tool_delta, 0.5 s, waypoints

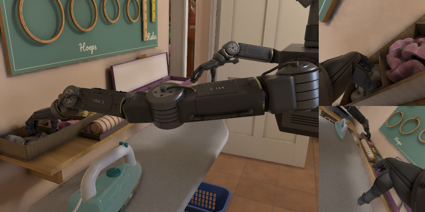R 201 283 1236, -24 97 -8, -91 -25 -33, 81, tips 13 -11 103, 18 90 104, 4 89 105, -11 91 102, -24 88 85. L -386 357 839, -33 94 9, 91 34 -25, 40, tips 13 -13 104, 18 -66 105, 3 -65 105, -11 -66 102, -23 -68 92. Base. Camera 1366, 0 30 95, 100 0 0

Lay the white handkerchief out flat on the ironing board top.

R500500500t500500500i500500500m500500500r500500500l500500500 L500500500500500500484t501491499i500505500m500503500r500506500l500506500
